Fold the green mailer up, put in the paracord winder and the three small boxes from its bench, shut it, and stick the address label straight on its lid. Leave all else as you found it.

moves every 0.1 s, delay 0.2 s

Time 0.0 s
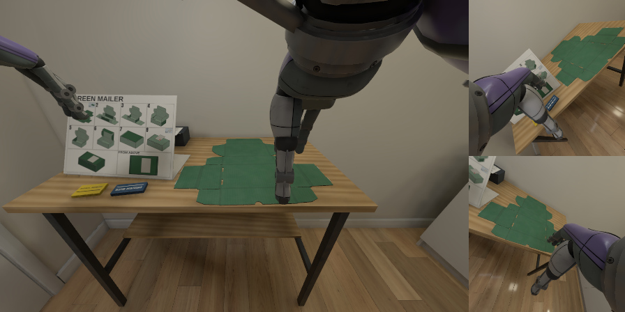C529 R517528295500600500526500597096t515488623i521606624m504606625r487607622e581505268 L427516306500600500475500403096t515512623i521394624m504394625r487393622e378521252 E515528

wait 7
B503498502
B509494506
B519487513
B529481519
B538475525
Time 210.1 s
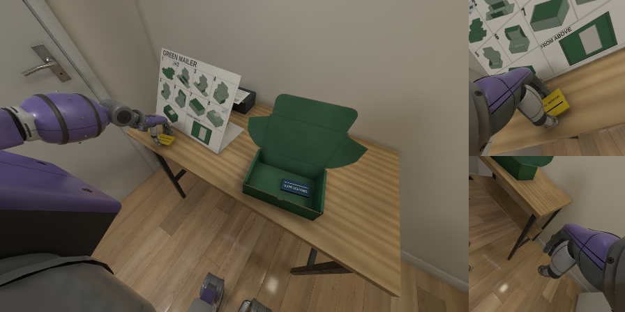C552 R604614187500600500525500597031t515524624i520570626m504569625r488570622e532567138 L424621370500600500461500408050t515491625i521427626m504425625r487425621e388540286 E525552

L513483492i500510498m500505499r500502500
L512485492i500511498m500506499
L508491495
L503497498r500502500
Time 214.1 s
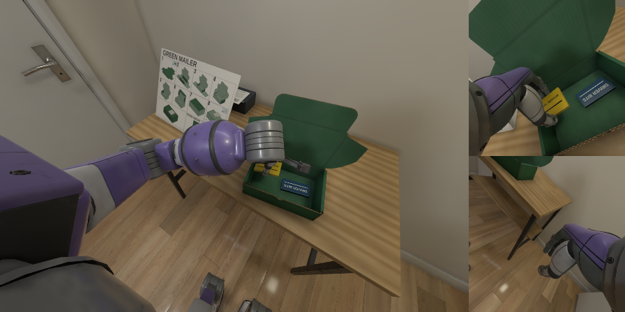C552 R604613187500600500525500597031t515524624i520570626m504569625r488570622e532567138 L528602320500600500461500408047t515488624i521426626m504426625r487430621e447577306 E525552

L501526503e495505495
L501525503
L500520502
L500513500
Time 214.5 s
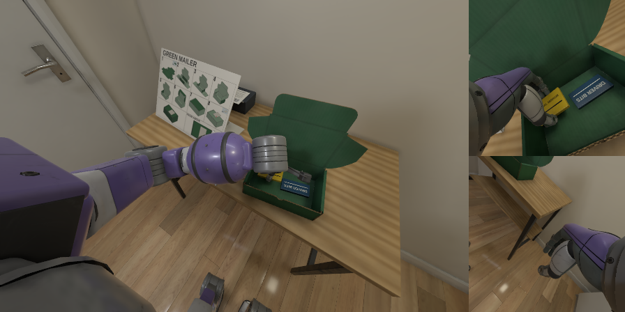C552 R604613187500600500525500597031t515524624i520570626m504569625r488570622e532567138 L531611320500600500461500408047t515488624i521426626m504426625r487430621e448580304 E525552

L500510500
L500510500
L500510500
L499510500
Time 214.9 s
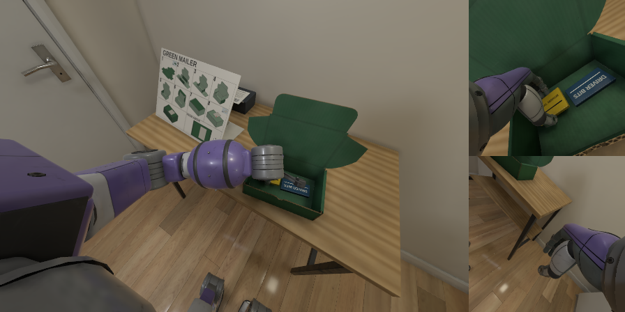C552 R604613187500600500525500597031t515524624i520570626m504569625r488570622e532567138 L531618321500600500461500408047t515488624i521426626m504426625r487430621e447582302 E525552

hold
hold
L499503500
hold
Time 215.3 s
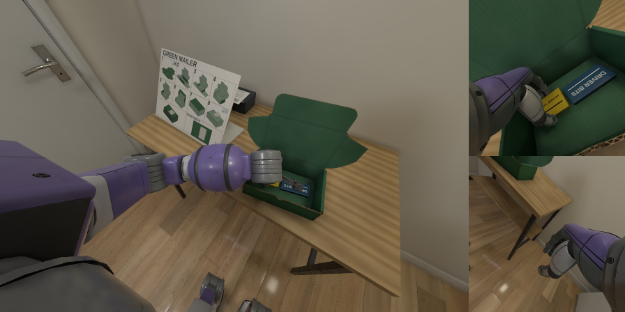C552 R604614187500600500525500597031t515524624i520570626m504569625r488570622e532567138 L532621321500600500460501408047t515488624i521426626m504426625r487430621e446583301 E525552

Lt500488499i500507499m500504499r500500501
Lt500496500i500502500m500501500r500500501
Lt500501500i500499500m500499500r500499500
Lt500501500i500499500m500499500r500498500
Lt500501500i500498500m500498500r500497500
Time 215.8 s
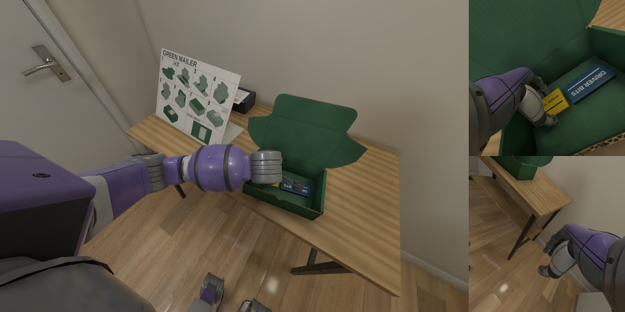C552 R604614187500600500525500597031t515524624i520570626m504569625r488570622e532567138 L531621321500600501460501408048t515489624i521426626m504426626r487430621e446583301 E525552

Lt500502500i500498500m500497500r500496500
Lt500505500i500493500m500493500r500491501
Lt500505500i500491500m500491500r500484501
Lt500502500r500488501
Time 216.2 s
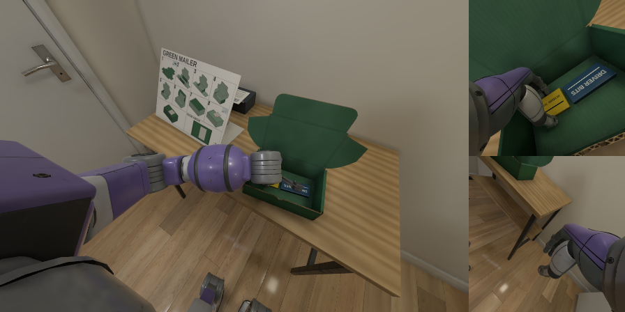C552 R604613187500600500525500597031t515524624i520570626m504569625r488570622e532567138 L531621321500600500460500408052t515491624i521424626m504424626r487428620e446583301 E525552

Lt500498500r500494500
Lt500497500m500498500
Lm500498499
hold
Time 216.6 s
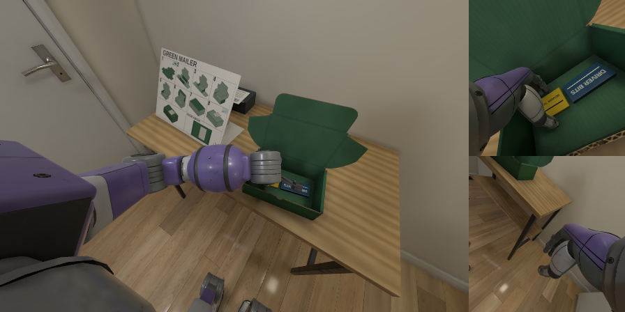C552 R604613187500600500525500597031t515524624i520570626m504569625r488570622e532567138 L531622321500600500461500408063t515494624i521415626m504415626r487413621e446583301 E525552

hold
R500497514500495500500 L501495500
R500494528500489500500 L501491500
R500493536500486500500 L501488500
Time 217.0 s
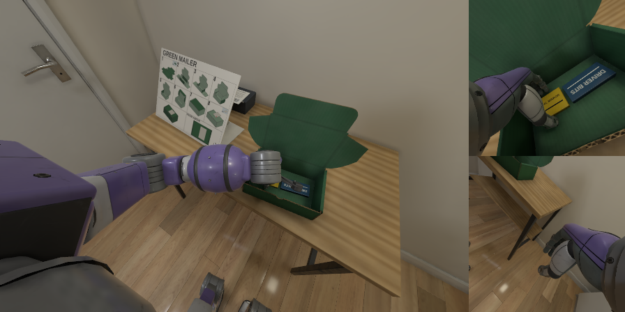C552 R604613188500600500525500597031t515524624i520570626m504569625r488570622e532567138 L531621321500600500461500408063t515492624i521415626m504414625r487414621e446583301 E525552

R500493535500486500500 L500488500m500501501
R500493535500487500500 L500488500
R499492535500487500500 L500488500m500501500
R495492537500485500500 L499486499e502494506
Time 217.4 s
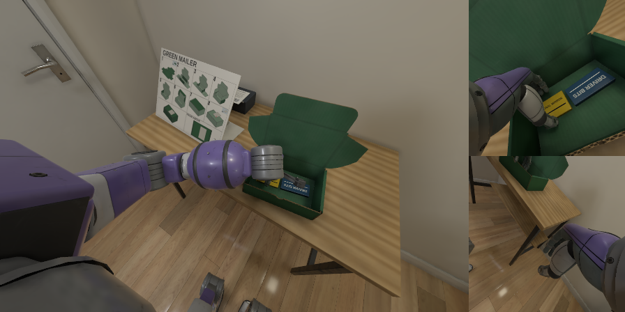C552 R604611202500600500506500600031t515524624i520570626m504569625r488570622e542567138 L531617321500600500461500408063t515492624i521415626m504414625r487414621e446582302 E525552

R491491539500484500500 L498485499
R490491540501484499500 L497484498
R489490540501484499500 L498484498
R490490540501483499500 L498483498
